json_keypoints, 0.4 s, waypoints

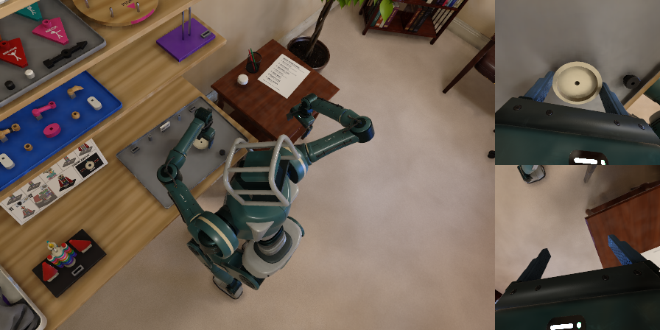R 169 -518 74, 0 0 -100, 99 -17 0, 110. L 447 -128 46, 0 0 -100, -98 -18 0, 84. Base. Camera -148 539 1553, 21 -43 -88, -74 -66 15
{"right": {"points": [168.7, -517.6, 194.1, 105.0, -506.4, 73.9, 233.0, -528.8, 74.2]}, "left": {"points": [447.1, -128.0, 166.3, 395.8, -137.4, 46.3, 498.3, -119.0, 46.3]}, "base": [0.0, 0.0, 0.000]}

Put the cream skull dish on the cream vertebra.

{"right": {"points": [168.7, -517.6, 194.4, 105.0, -506.4, 74.2, 233.1, -528.8, 74.5]}, "left": {"points": [430.2, -40.1, 217.3, 390.5, -67.9, 97.8, 479.1, -35.7, 98.0]}, "base": [0.0, -0.1, 0.000]}
